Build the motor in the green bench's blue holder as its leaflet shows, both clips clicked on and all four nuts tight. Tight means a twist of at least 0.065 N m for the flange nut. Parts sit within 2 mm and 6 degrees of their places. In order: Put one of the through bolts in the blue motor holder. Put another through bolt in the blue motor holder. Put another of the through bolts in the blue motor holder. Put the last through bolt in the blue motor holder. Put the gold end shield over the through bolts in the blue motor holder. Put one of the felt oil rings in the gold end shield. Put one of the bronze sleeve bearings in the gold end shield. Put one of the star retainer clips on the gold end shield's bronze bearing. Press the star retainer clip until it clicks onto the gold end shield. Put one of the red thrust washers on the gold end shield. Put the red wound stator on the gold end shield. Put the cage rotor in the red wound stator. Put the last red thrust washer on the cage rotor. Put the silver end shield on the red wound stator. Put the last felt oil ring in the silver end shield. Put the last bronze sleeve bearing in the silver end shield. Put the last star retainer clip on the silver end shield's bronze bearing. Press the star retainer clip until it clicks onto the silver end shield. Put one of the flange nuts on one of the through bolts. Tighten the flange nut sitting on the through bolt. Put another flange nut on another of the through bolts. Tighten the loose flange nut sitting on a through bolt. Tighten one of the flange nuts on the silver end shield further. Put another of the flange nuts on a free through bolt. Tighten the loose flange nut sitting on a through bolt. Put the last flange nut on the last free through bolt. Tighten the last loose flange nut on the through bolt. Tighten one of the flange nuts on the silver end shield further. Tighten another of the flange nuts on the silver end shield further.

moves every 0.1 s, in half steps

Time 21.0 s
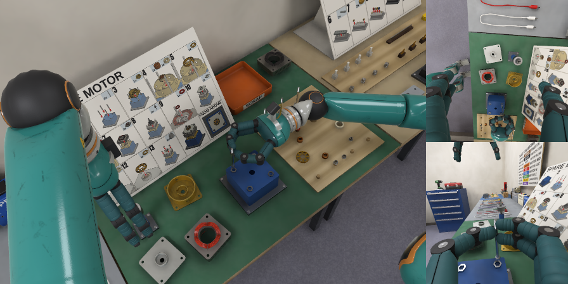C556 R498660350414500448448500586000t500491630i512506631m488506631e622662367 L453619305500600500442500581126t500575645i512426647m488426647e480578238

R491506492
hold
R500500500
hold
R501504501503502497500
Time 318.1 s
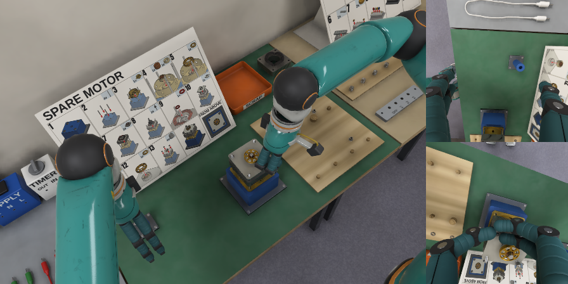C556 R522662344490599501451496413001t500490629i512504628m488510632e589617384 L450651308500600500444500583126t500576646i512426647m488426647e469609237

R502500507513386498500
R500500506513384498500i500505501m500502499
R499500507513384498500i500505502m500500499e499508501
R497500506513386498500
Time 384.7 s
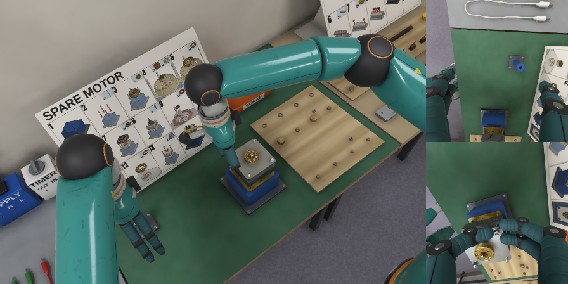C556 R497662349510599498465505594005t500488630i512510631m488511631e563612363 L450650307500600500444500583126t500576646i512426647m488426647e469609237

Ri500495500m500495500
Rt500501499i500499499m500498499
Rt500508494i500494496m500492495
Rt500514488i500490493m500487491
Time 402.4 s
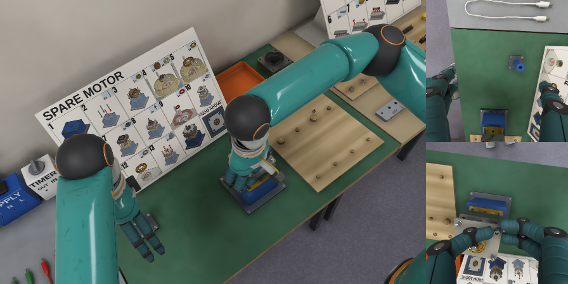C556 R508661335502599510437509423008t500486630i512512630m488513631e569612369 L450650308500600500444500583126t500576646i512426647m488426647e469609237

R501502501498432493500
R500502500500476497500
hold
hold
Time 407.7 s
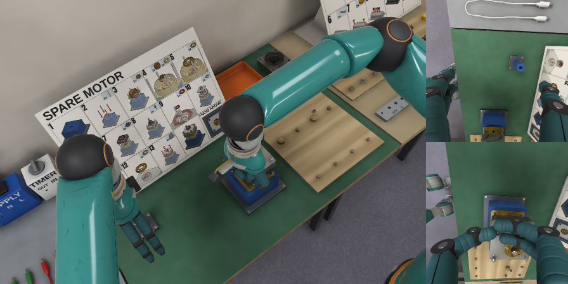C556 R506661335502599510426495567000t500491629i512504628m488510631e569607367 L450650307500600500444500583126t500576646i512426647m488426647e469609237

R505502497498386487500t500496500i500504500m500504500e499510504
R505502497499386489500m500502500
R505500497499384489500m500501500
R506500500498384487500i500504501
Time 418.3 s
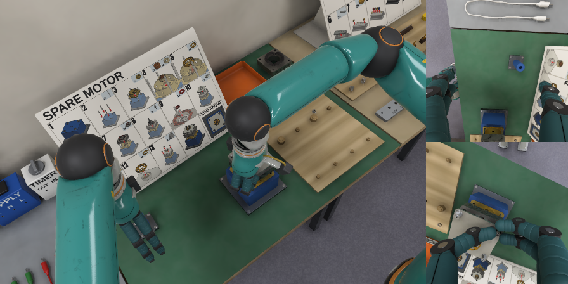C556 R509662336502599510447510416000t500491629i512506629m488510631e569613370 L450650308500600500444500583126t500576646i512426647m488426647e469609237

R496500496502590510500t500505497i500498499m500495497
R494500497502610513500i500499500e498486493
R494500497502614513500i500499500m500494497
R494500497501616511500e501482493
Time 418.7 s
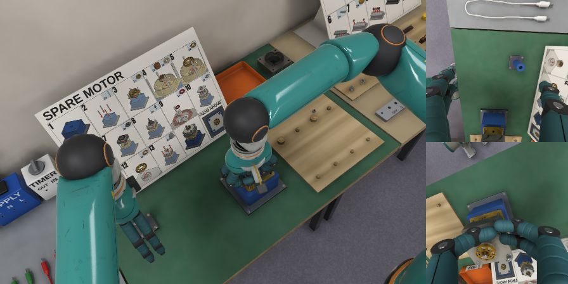C556 R508662335502599510402504481000t500491629i512504628m488510631e569611369 L450650307500600500444500583126t500576646i512426647m488426647e469609237

R493500499501616511500
R493500502502614513500
R495500503502614513500
R495498506502616513500e503482494
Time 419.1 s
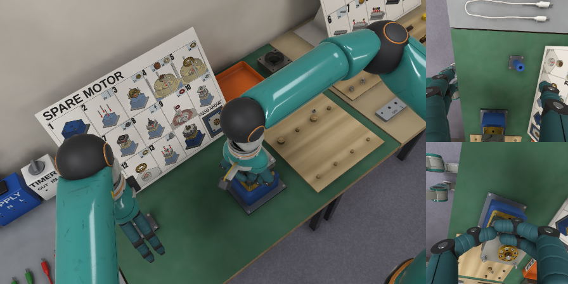C556 R506662335502599510422495562000t500491629i512504628m488510631e569609368 L450650307500600500444500583126t500576646i512426647m488426647e469609237

R495498506502600510500t500503498m500495497e505480494
R499500501501520501500t500501499m500498499
R503500497498434493500t500499500i500501500m500501500
R505500497497392489500t500498500i500502500m500503500
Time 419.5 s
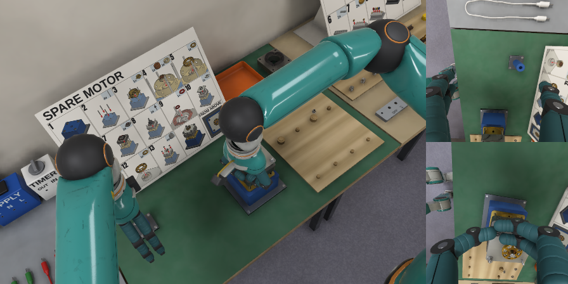C556 R506662335502599510419496559000t500490629i512504628m488510631e569608367 L450650307500600500444500583126t500576646i512426647m488426647e469609237

R507500498498386487500t500497500i500504500m500504500e500512506
R507502498499386489500m500502500
R504500498499384489500
R506500500498384487500t500499500i500504501e500512506
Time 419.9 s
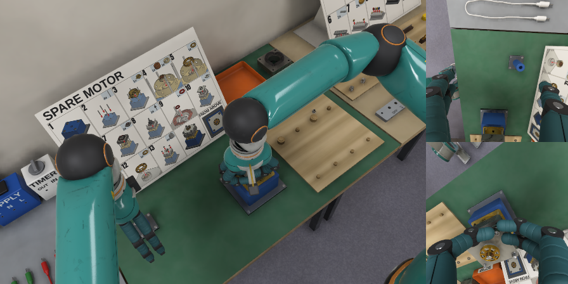C556 R507662335502599511403504477005t500488629i512508628m488513631e569611369 L450650307500600500444500583126t500576646i512426647m488426647e469609237

R506500503498386487500t500499500i500504502
R506500503498386487500m500499500
R504500504497392489500e505508507
R501500501498432493500
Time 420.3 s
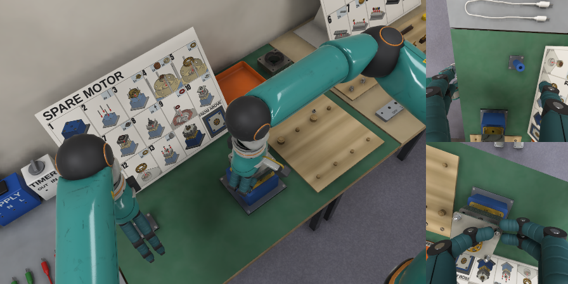C556 R509662336502599510449509414007t500487629i512511630m488512631e569613370 L450651307500600500444500583126t500576646i512426647m488426647e469609237

hold
R500500500
R500500500500500500500
hold
R500500500
R500500500500496500500
R501500501500492500500t500504500i500496500m500495499
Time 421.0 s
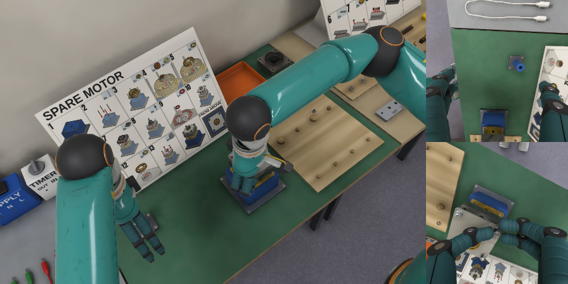C556 R509662336502599510454510412007t500487629i512511630m488512631e569613370 L450650307500600500444500583126t500576646i512426647m488426647e469609237

Rt500505500
Ri500495500m500495500
Rt500499500i500495500m500499500
R499500499500508500500t500500499i500501500
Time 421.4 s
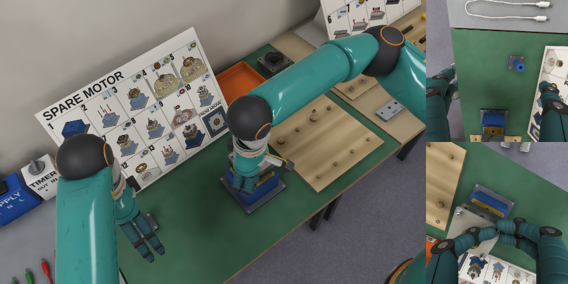C556 R509662336501599510456510411001t500490630i512507630m488509631e570613370 L450650307500600500444500583126t500576646i512426647m488426647e469609237

R497500497502548504500t500503498i500500499m500497498
R497500497502592510500t500505497i500499498m500496497
R496500496501612511500e500486494
R494500497501616511500t500505497i500498499m500494497
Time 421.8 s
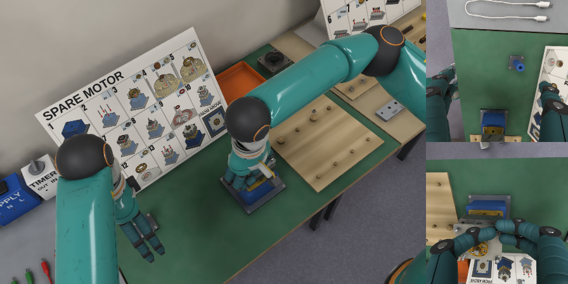C556 R508662335502599510415507448000t500490629i512506629m488510631e569612369 L450650307500600500444500583126t500576646i512426647m488426647e469609237

R493500499502616513500
R494500500502616513500i500499500e497486492
R494500500502618513500
R495500503502618513500
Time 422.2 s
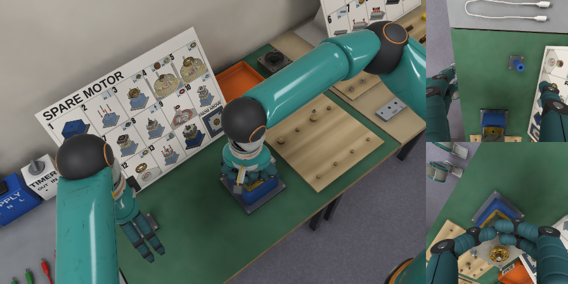C556 R507662335502599510405498533000t500491629i512505629m488510632e569609368 L450651307500600500444500583126t500576646i512426647m488426647e469609237

R493500505502616513500e501484493
R496500504502600510500t500503498m500495497e503484494
R500500503500522503500t500501500m500498499
R501500499498436493500t500499500i500501500m500501500
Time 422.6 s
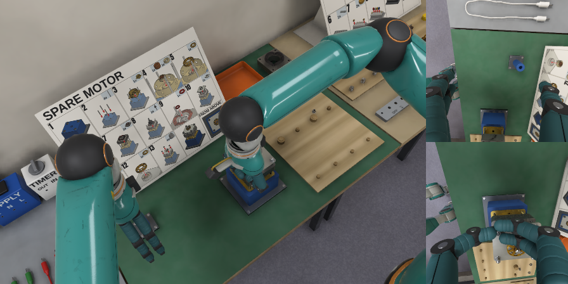C556 R506662335502599510439493579000t500491629i512504629m488510632e569607367 L450650307500600501444500583126t500576646i512426647m488426647e469609237

R505500497498394487500t500498500i500503500m500503500e499512504
R505500497498384487500t500496500i500504500m500504500
R507500498497384489500t500497500
R506500500497386489500e502512507
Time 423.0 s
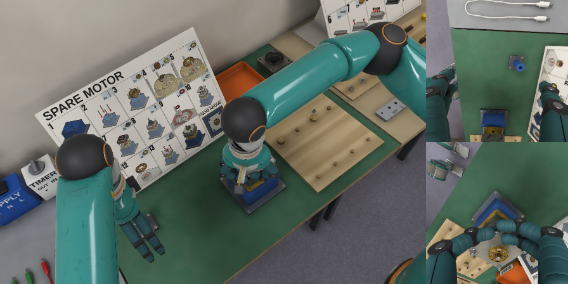C556 R507662335502599510400501508005t500488629i512508629m488513632e569610368 L450650307500600500444500583126t500576646i512426647m488426647e469609237

R506500500499386489500i500503501m500500499
R506500500499384489500i500503501
R506502503498384487500i500503501m500499499e499512504
R504500504498394487500t500505501i500497502m500495500
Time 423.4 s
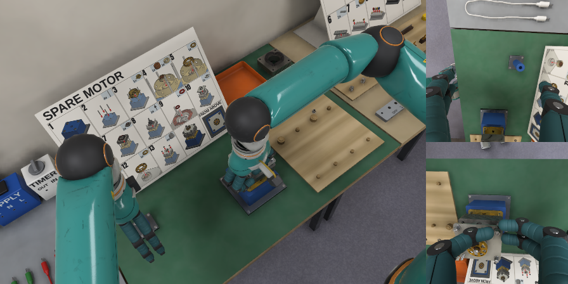C556 R508662335502599510429508430007t500487629i512511629m488513631e569613370 L450650307500600500444500583126t500576646i512426647m488426647e469609237

R503500503498434493500t500505500
R500500500500476497500t500505500m500495500
Rt500500499i500495500
R500500500500500500500t500501498i500499498m500498498
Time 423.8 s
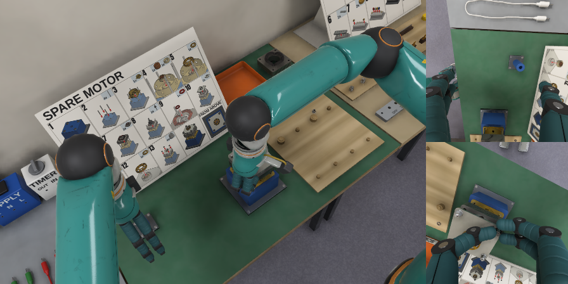C556 R509662336502599510453510412001t500490630i512507631m488510632e569614370 L450650307500600500444500583126t500576646i512426647m488426647e469609237

Rt500503497i500498498m500497497
R500500500501508501500t500506496m500496497
R499500499502548504500t500505497i500499499
R496500496502590510500i500498499e500486494
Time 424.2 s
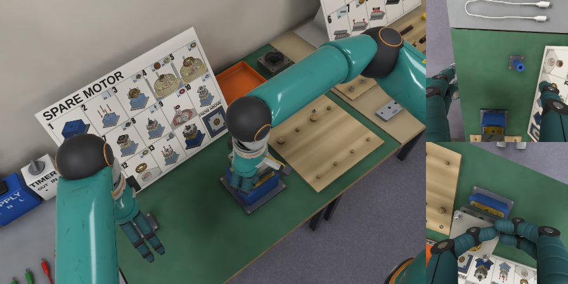C556 R509662335502599510440510420000t500491629i512505629m488510631e569614370 L450650307500600500444500583126t500576646i512426647m488426647e469609237

R494500497502610513500m500494497
R494500497502614513500
R494500497501616511500e498488493
R493500499501614511500
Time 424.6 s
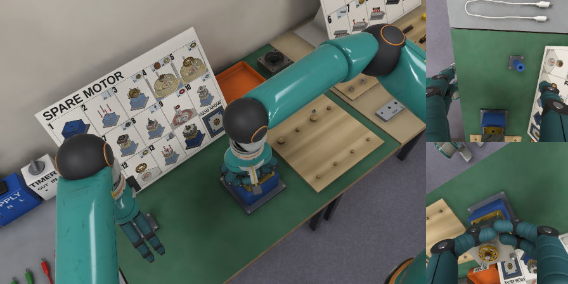C556 R507662335502599510400503492000t500491629i512504629m488510631e569611368 L450650308500600500444500583126t500576646i512426647m488426647e469609237

R493500502502614513500e501482493
R495500503502616513500
R495500506502616513500
R496500507502598510500t500503499m500495498
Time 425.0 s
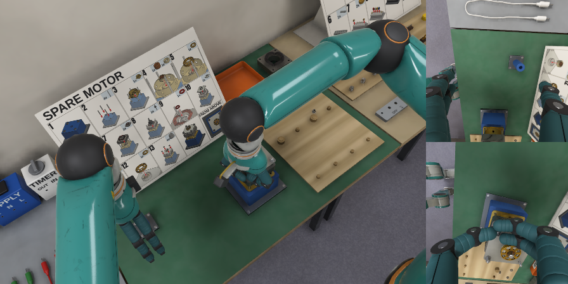C556 R506662335502599510429494570000t500491629i512503629m488510631e569608367 L450650307500600500444500583126t500576646i512426647m488426647e469609237

R500500503500520503500t500501500m500498499e501494499
R501500499498434493500t500499500i500501500m500501500
R505502497499394489500t500498500i500503500m500503500
R505502497499386489500t500496499i500504500m500505500e499510504
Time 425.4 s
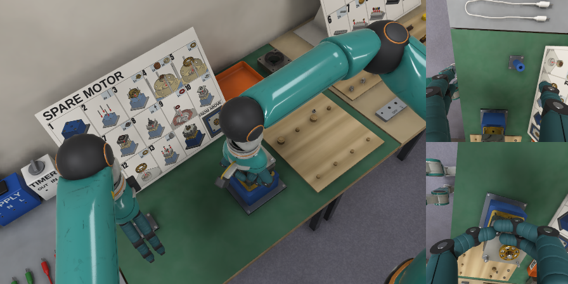C556 R507662335502599510413497550000t500490629i512504628m488511631e569609368 L450650307500600500444500583126t500576646i512426647m488426647e469609237

R505500497498384487500t500497500m500502500
R506498500498384487500
R507502501498384487500i500504501
R506500503497386489500i500504501e502512507
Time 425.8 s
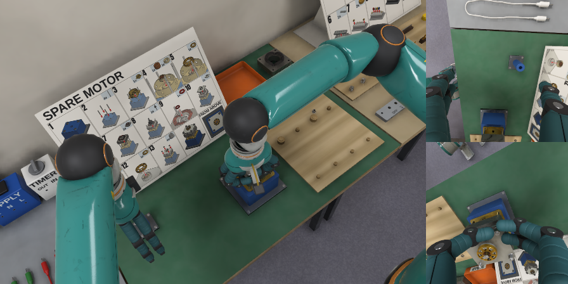C556 R508662335502599510406505466006t500487629i512508629m488513631e569612369 L450650307500600500444500583126t500576646i512426647m488426647e469609237

R506500503498386487500i500504501
R504500504499394489500i500503501
R501500501498432493500
Ri500501501
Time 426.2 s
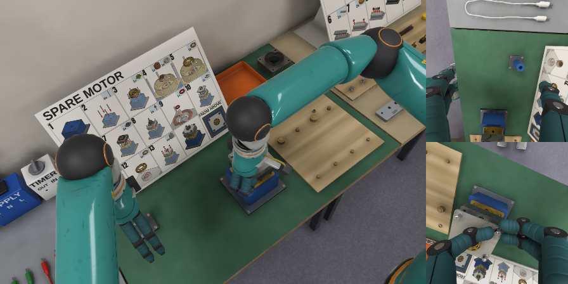C556 R509662336502599510452510413008t500487629i512512630m488513631e569614370 L450650307500600500444500583126t500576646i512426647m488426647e469609237

hold
hold
R500500500501494499500
R500500500501490499500t500504500i500496500m500495499
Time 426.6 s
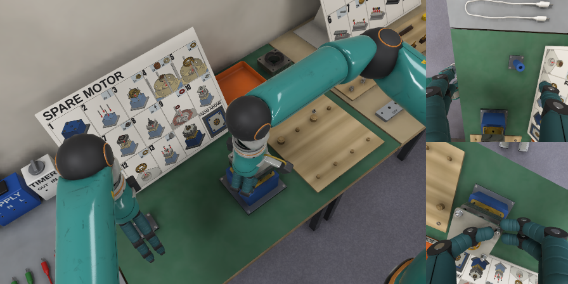C556 R509662336502599510454510412008t500487629i512512631m488513631e569614370 L450650307500600500444500583126t500576646i512426647m488426647e469609237

Rt500505500i500495500
Ri500495500m500495500
Rt500504500i500495500m500495500
R500500500499508501500t500500499i500500499m500499499e503492500
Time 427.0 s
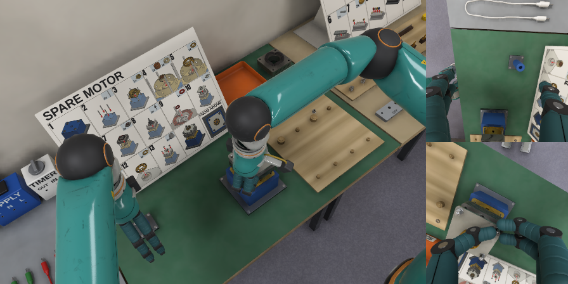C556 R509662336502599511457510410001t500490630i512507631m488510632e569614370 L450650307500600500444500583126t500576646i512426647m488426647e469609237

R499500499500548506500t500502498i500499499m500497498e503486497
R497500497502592510500t500504496i500499498m500496496
R496500496502612513500i500498499
R494500497502616513500t500505497i500497499m500494497e498486493
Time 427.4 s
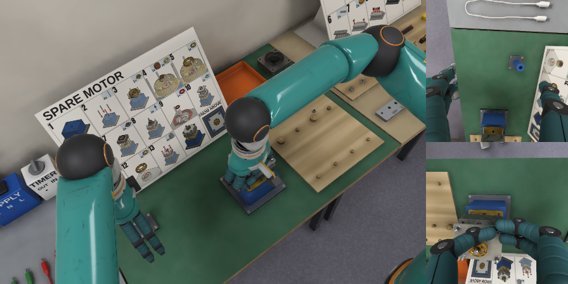C556 R508662335501599511415507448000t500491629i512506629m488510631e569612369 L450650307500600500444500583126t500576646i512426647m488426647e469609237

R494500497501618511500
R493500499501618511500
R493500502502618513500e500482492
R495500503502618513500
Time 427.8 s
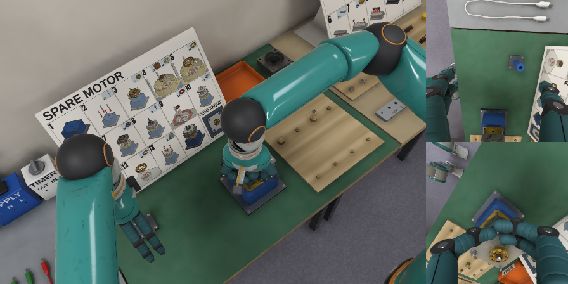C556 R507662335502599510405499532000t500491629i512504629m488510631e569609368 L450651308500600500444500583126t500576646i512426647m488426647e469609237

R496500504502616513500
R496500504502600510500t500503498m500495497
R499500501501522501500t500501500m500498499e500494497
R503500497498436493500t500499500i500501500m500501500
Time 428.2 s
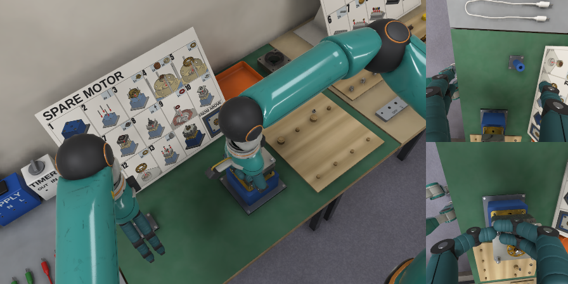C556 R506662335502599510439493579000t500491629i512504629m488510632e569607367 L450650307500600500444500583126t500576646i512426647m488426647e469609237

R504500496498394490500t500497500i500503500m500502500
R505502497498384487500t500496500i500504500m500504500e500514506
R506500500498384487500m500503500
R506500500498386487500i500504501
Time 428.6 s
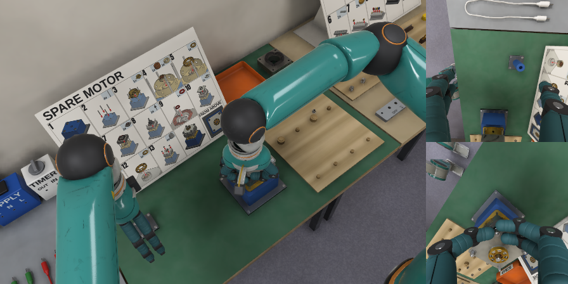C556 R507662335502599510400501508005t500488629i512507629m488513632e569610368 L450651307500600500444500583126t500576646i512426647m488426647e469609237

R507500501498386487500i500504501m500500499e502512507
R507500501498384487500i500504501m500499499
R506498503497384489500i500503501
R504502504497394489500t500505500i500497501m500495500e505508507
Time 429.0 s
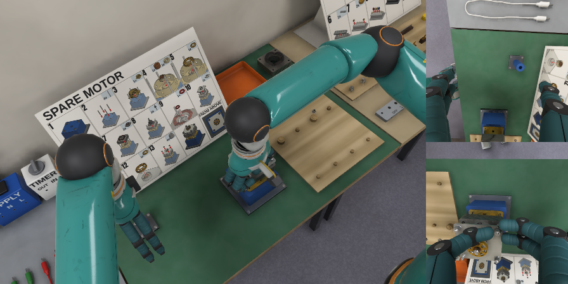C556 R509662335502599510429509430008t500487629i512511630m488513631e569613370 L450650307500600500444500583126t500576646i512426647m488426647e469609237

R502500504500434494500m500495500
R500500500501476499500t500505500i500496501m500495500
Rt500499500i500495500m500499499
Rt500501498i500500499m500498498
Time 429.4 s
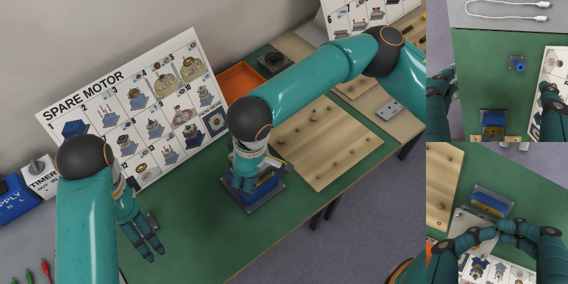C556 R509662336502599511453510412001t500490630i512506631m488510631e569613370 L450650307500600500444500583126t500576646i512426647m488426647e469609237

R500500500t500503497i500499498m500496497
R500500500500508500500t500505497i500499498m500496498
R499500499500546506500
R496500496502590510500t500505497i500498499m500495498
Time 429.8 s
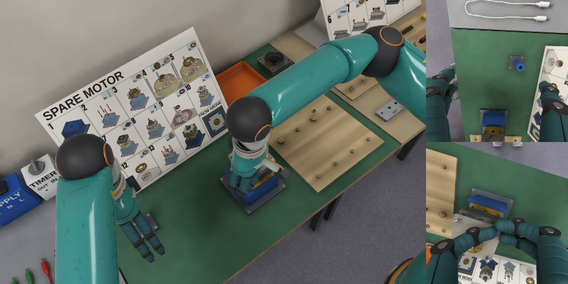C556 R509662335501599511433509426000t500491629i512505629m488510631e569613370 L450650307500600500444500583126t500576646i512426647m488426647e469609237

R494500497502610510500
R494500497501614511500m500494497e498486493
R494500497502616513500t500505497
R494500500502616513500
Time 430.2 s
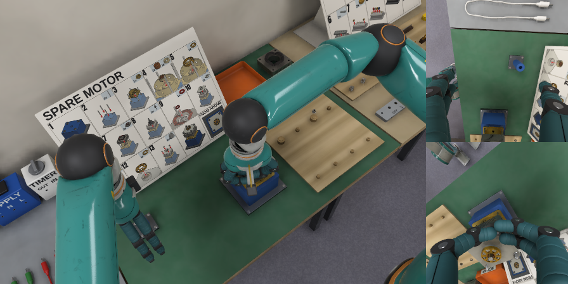C556 R507662335502599510400502502000t500491629i512504628m488510631e569611369 L450650307500600500444500583126t500576646i512426647m488426647e469609237

R493500502502614513500e501482493
R495500503502614513500
R496500504502616513500
R496500504502600510500t500503498m500495497
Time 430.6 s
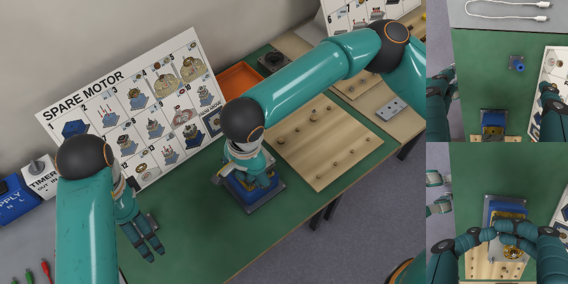C556 R506662335502599510436493576000t500491629i512504628m488510632e569608367 L450650307500600500444500583126t500576646i512426647m488426647e469609237

R499500501499520501500t500501499m500498499e500494497
R501500499498434493500t500499500i500501500m500501500
R504500498498392490500t500498500i500502500m500503500
R505502497498384487500t500496500i500504500m500504500
